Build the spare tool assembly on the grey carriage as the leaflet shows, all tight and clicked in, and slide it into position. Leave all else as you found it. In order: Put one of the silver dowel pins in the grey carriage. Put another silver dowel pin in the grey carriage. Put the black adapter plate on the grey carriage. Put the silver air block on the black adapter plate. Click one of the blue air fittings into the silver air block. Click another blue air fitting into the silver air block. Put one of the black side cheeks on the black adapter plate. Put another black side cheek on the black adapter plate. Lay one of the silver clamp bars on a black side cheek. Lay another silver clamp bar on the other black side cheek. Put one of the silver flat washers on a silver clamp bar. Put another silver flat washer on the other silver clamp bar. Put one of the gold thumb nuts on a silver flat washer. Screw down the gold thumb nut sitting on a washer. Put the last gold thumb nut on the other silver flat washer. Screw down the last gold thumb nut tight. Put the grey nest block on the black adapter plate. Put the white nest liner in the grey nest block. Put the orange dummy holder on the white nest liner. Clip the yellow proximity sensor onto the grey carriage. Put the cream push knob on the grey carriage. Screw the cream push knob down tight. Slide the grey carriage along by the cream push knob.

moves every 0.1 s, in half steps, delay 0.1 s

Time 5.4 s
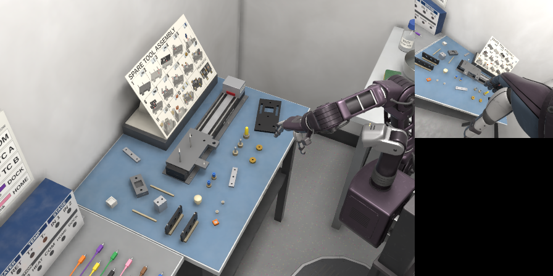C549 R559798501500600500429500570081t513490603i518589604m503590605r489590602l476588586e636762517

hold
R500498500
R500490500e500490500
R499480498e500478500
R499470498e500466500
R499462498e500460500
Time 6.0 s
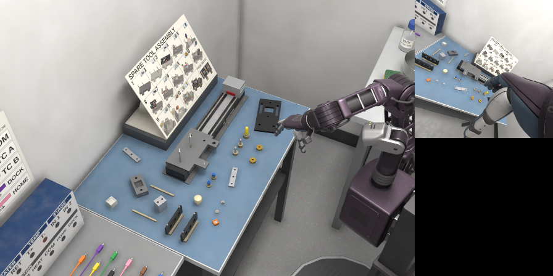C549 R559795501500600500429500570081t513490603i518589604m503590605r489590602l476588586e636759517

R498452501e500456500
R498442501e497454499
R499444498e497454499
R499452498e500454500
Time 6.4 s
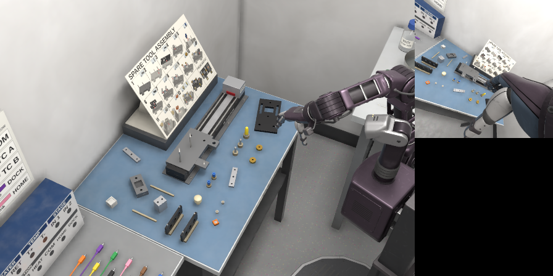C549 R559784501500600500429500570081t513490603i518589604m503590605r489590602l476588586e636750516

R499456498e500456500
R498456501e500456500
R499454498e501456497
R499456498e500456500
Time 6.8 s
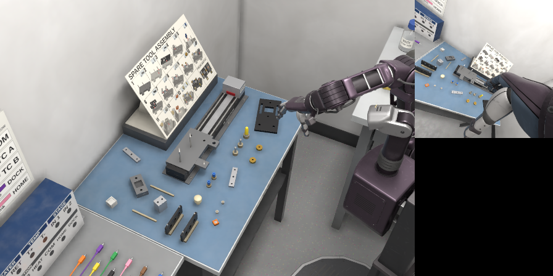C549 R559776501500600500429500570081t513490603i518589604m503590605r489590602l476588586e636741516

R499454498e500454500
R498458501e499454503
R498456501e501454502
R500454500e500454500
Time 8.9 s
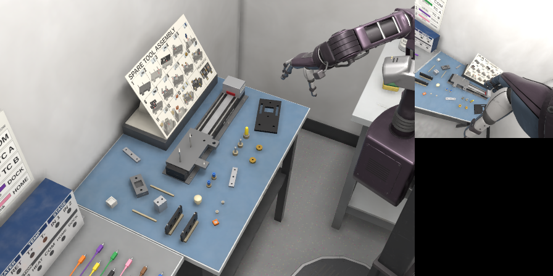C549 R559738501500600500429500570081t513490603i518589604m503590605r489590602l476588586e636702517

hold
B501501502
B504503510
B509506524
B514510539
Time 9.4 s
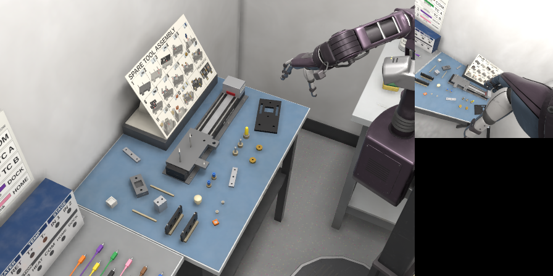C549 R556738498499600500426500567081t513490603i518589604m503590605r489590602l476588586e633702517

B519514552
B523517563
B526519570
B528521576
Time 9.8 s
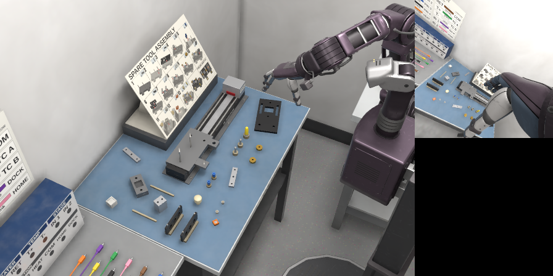C549 R542738487500600500416500555081t513490603i518589604m503590605r489590602l476588586e614702517

B529522579
B528521578
B527520574
B524518567
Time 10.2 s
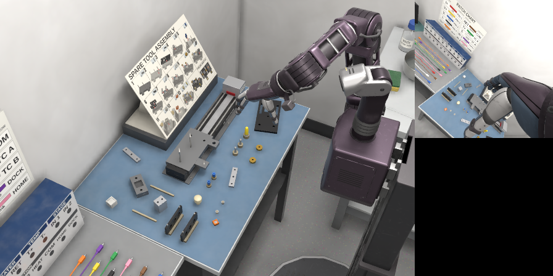C549 R524738465500600500406500533081t513490603i518589604m503590605r489590602l476588586e590702512

B521516559
B517513547
B513509533
B507505518
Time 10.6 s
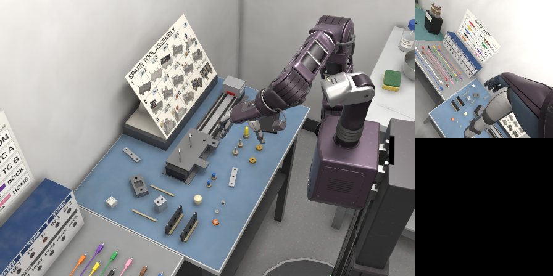C549 R518738452500600500402500522081t513490603i518589604m503590605r489590602l476588586e576702507

hold
hold
hold
hold
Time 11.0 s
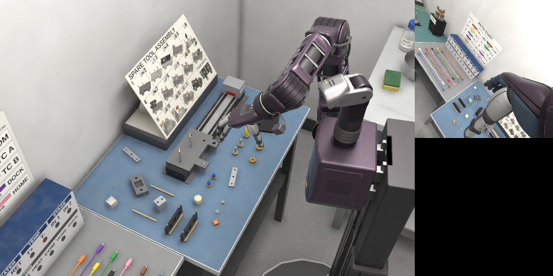C549 R518738452500600500402500521081t513490603i518589604m503590605r489590602l476588586e574702506

hold
hold
hold
hold
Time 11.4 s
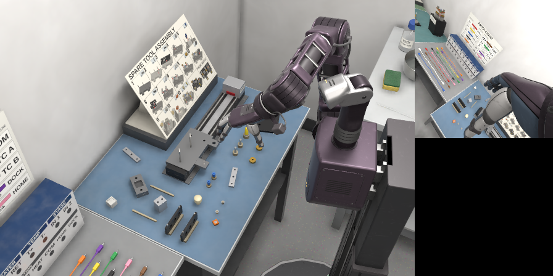C549 R518738451500600500402500521081t513490603i518589604m503590605r489590602l476588586e574702506

E498501
E482510
E454527
E418548
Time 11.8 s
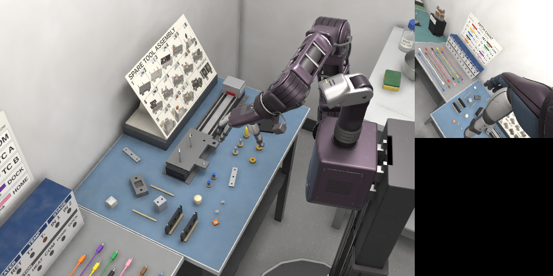C549 R518738451500600500402500521081t513490603i518589604m503590605r489590602l476588586e574702506

E388565
E371575
E371575
E389565
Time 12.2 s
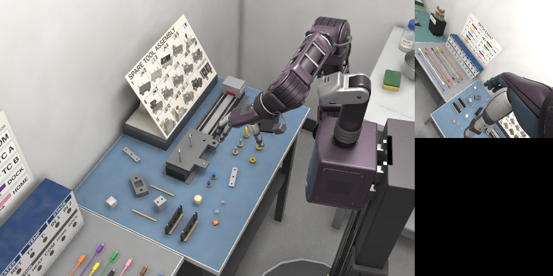C549 R518738452500600500402500521081t513490603i518589604m503590605r489590602l476588586e574702506

E421547
hold
hold
hold
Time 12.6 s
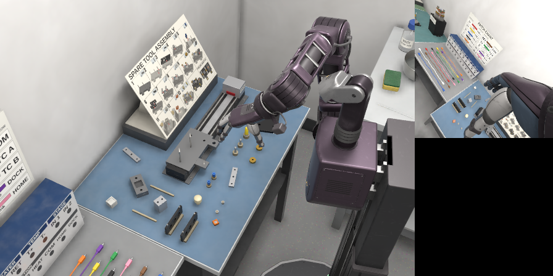C549 R518738452500600500402500521081t513490603i518589604m503590605r489590602l476588586e574702506

hold
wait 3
Rm500499500
Ri498500500m500487500r500493501l500499501
Ri497500500m500460488r500468497l501483506
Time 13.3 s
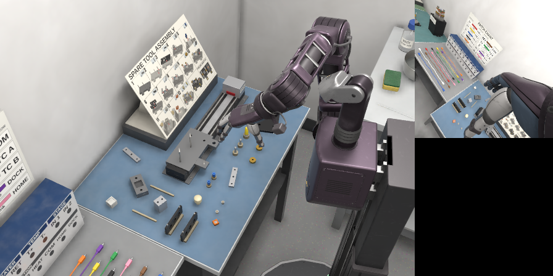C549 R518738451500600500402500521081t513490603i517589604m503586605r489589602l476588586e574702506

Ri496500500m501453471r501447475l505456499
Ri497500500m502464460r502454458l506447476
Rm502485469r502477462l504465460
Ri499500500r501495479l502487468
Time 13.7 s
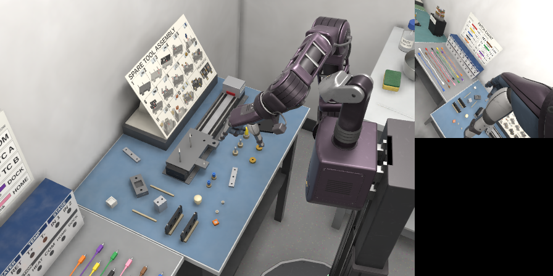C549 R518738452500600500402500521061t513490603i513589604m505537565r492534562l482532559e574702506

Rr500500491l500500485
Rr500500495l501500496
Rr500500498
R500504497499500498500r500500499l500500499
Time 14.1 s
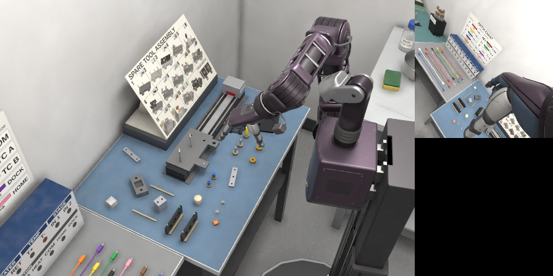C549 R518738452500600500402500521061t513489603i513589604m505537563r492533557l483532552e574702506

R501510494495498494500r500500499
R503516490492498489500
R505522486489498485500l500501499
R508528484486498481500e467508516
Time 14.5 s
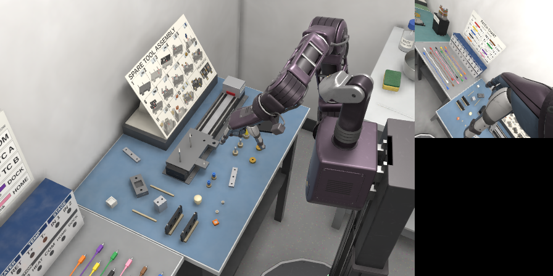C549 R519741450506600495402507520061t513489603i513589604m505537563r492533556l482532551e572703507

R513534481482496476500e456512525
R517536480479496471500e451516528
R521536477475496466500e448520531
R528536477473498463500e443526534
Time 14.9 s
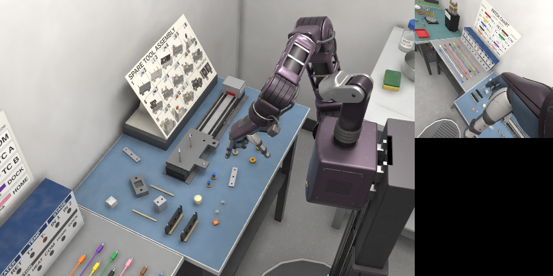C549 R523747446525595481405528515061t513489603i513589604m505537563r492533556l482533550e563706512

R534534475471498457500e437532536
R538528477467498452500e432540540
R542520479467500448500e429548542
R545512484467502445500e429556545
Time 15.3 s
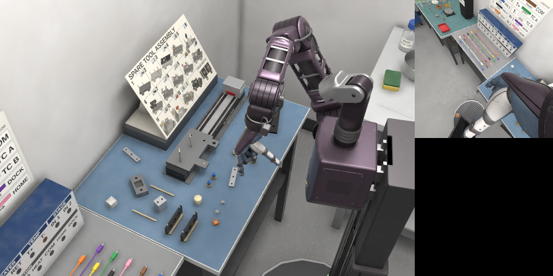C549 R531753440553576463419559504061t513489603i513589604m505537563r492533556l482533550e550713520

R546504489466502440500e429564545
R545494494464502434500e429576549
R543480501465504429500e431586551
R534466510465508424500e434598553
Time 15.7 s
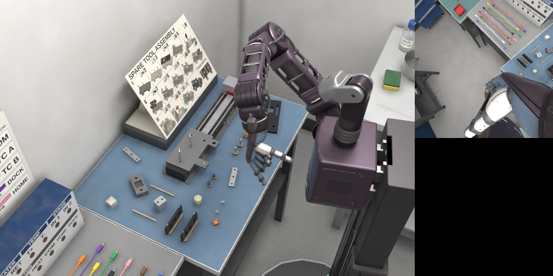C549 R542749439579530446457589486061t513489603i513589604m505537563r492533556l482533550e536727529

R521452519464512420500e442606557
R504438532461516412500e453618561
R480428544460522408500e464626563
R451422558460526398500e478634565
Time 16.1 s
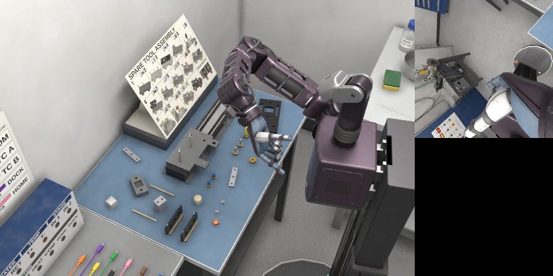C549 R542737444574475437503594466061t513489603i513589604m505537563r492533556l482533550e526749541

R423424574460528388500e495638568
R397438593463528381500e513644569
R377460610465526374500e531644566
R364490626467520370500e547638565
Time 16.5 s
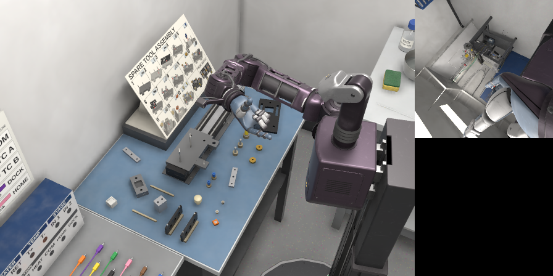C549 R522722463516421442557556440061t513489603i513589604m505537563r492533556l482533550e528776555

R361522636467514370500e562632558
R366554642466510372500e578626552
R378586641464506373500
R394614637461502375500
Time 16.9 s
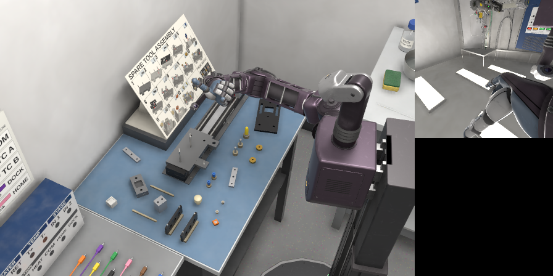C549 R489735495433435463567470432061t513489603i513589604m505537563r492533556l482533550e543800566

R416634628460500378500
R440650621457500380500
R463660609457498383500
R487666594456498389500
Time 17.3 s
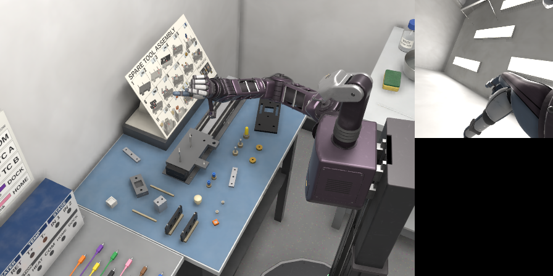C549 R478762517405488472526419447061t513489603i513589604m505537563r492533556l482533550e565812574

R507664581457500393500
R527660567460502398500e603510519
R541648557465506404500
R551634549471510412500
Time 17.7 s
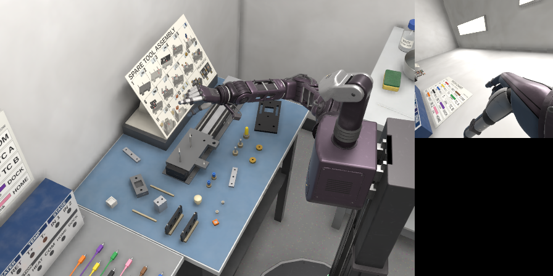C549 R484799533420551467456414475061t513489603i513589604m505537563r492533556l482533550e585815578

R556618546479512421500e575474515
R557602545490514433500e564468513
R559588546501514440500e557468510
R559574546508516447500e549470509
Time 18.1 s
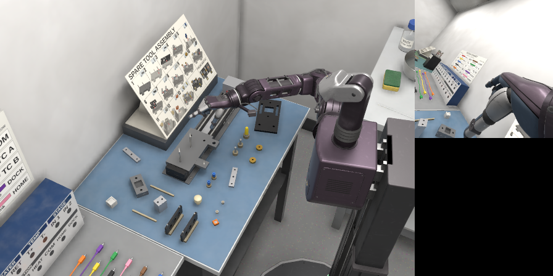C549 R496820543447579469420442486061t513489603i513589604m505537563r492533556l482533550e599810580

R557564548513516453500e542470507
R553552546518514460500e536472506
R550544545518512464500e531472505
R548536542518512467500e525476504
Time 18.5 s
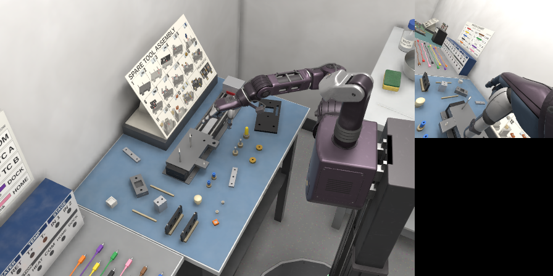C549 R507830551466592481407464489061t513489603i513589604m505537563r492533556l482533550e607805581

R544530537518510470500
R541524532517508473500
R536520528515508477500
R532516524512508479500e512482503
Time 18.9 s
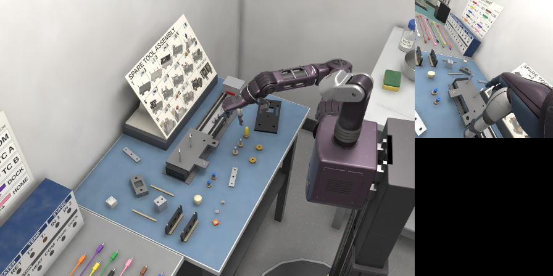C549 R516836559484598493402483493061t513489603i513589604m505537563r492533556l482533550e610801581

R526512518510506483500e508480504
R522508513509504486500e505482504
R514504509507502490500
R509502506504502492500
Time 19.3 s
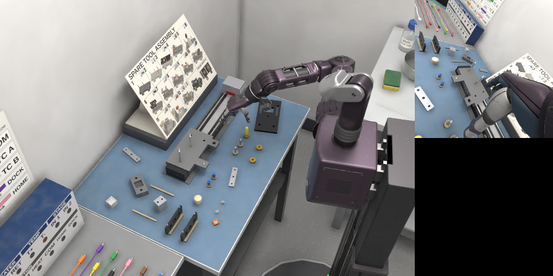C549 R521838563493600499400493495061t513489603i513589604m505537563r492533556l482533550e612798582

R504502502
hold
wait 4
R499498496
hold
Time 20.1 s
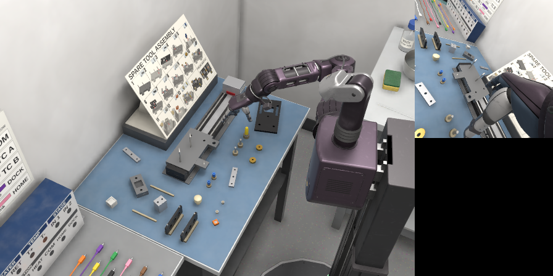C549 R522838563495600500400495496061t513489603i513589604m505537563r492533556l482533550e612798582

hold
hold
R498522497t500509501i500491501
R498546497t500512501i500489501
R499568498t500513501i500487501
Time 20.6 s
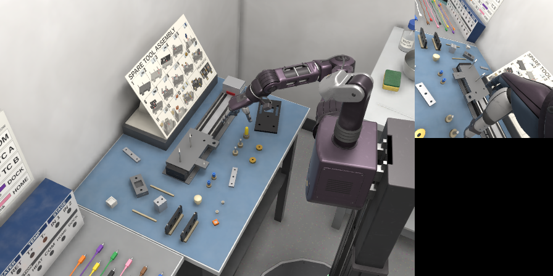C549 R522842563495600499400495496049t513497604i513581605m505537563r492533556l482533550e612798582

R499580498t500512500i500487500
R499584498t500512500i500487500
R499582498t500512500i500488500
R499572498t500511500i500488500
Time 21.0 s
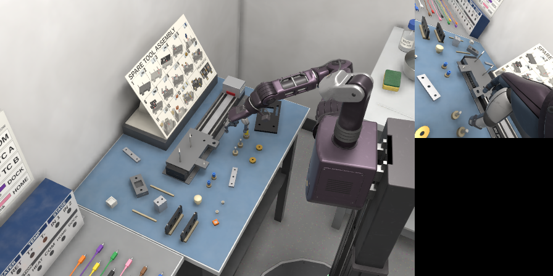C549 R522857563495600499400495496030t513510605i513567605m505537563r492533556l482533550e611805580

R500564497t500509500i500489500
R500552497t500508500i500495500
R500540497t500499500
R499522498t501511497i502487496m500500498r500501499l500500499
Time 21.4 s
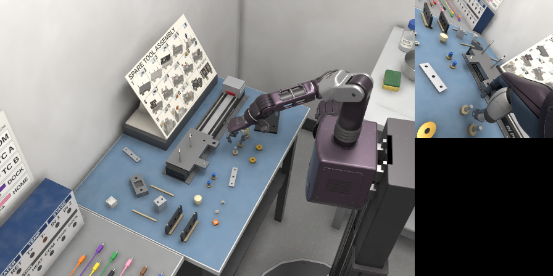C549 R522869563495600499400495496014t513520605i513556605m505537563r492533556l482533550e611812576

Rt500504500i500498500m500500499r500501500l501500500
Rt501515496i502487496m500500499r500500499l500500499
Rt499499501i498505502m500500501r500500501l500500501
Ri499505501
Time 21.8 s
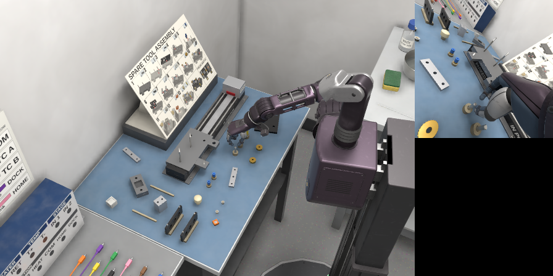C549 R522871563495600500400495496000t513529603i514547603m506537562r492534555l482533550e611813576

hold
hold
R498512497
R499524496
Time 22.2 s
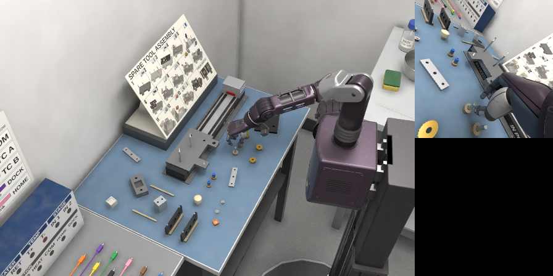C549 R522871563495600500400495496008t512525604i513554605m506537563r492534556l482533551e611814576

R499528496
R500522497l500500499
R499514498
R499508498
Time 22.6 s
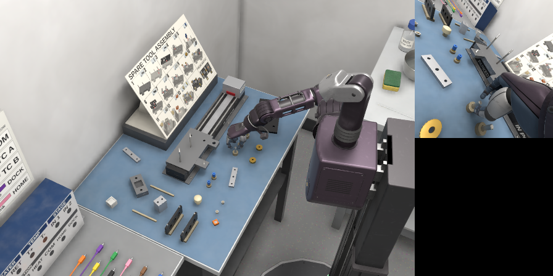C549 R522876563495600500400495496009t512524604i513555605m506537563r492534556l482533550e611817574

hold
hold
hold
Rt500505500i500496500
hold
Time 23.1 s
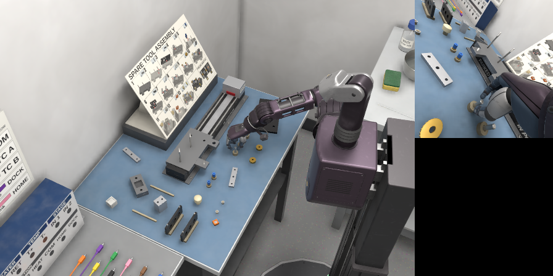C549 R522877563495600499400495496008t512525604i513554605m506537563r492534556l482533550e611817574

Rt500505500i500496500
Rt500505500i500496500
Rt500504500i500496500
Rt500505500i500496500
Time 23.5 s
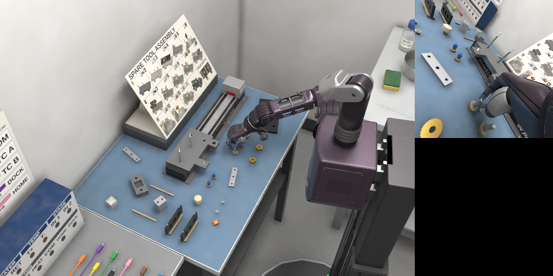C549 R522877563495600500400495496000t512531605i513549605m506537563r492534556l482533550e611817574

Rt500501500i500498500
Rt501505498i501495498m500500499r500500498
R500498497m500500497l501500498
R500494497t501508498i501493498r500500497
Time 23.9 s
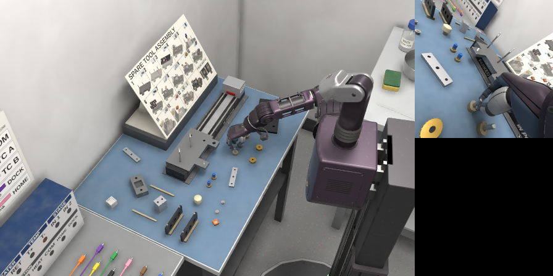C549 R522876563495600499400495496000t513531605i513548605m506537562r492534555l482533549e611817574

R499488498m500500497
R499484498m500500497r500500498l500500498
R499480498r500500498
R500478497i501493498m500500497r500500498l500500498
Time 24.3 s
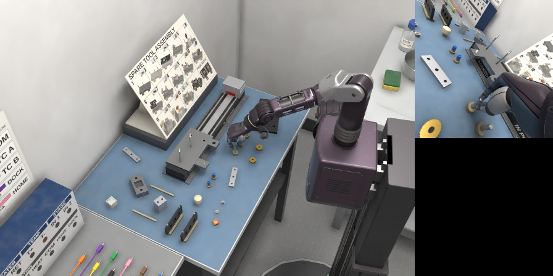C549 R522874563495600499400495496000t513532605i513548606m506537558r492534552l482533547e611815575

R499480498502500499500r500500498l500501498
Rr500501498
Rt500508497
Ri501493497m500500499
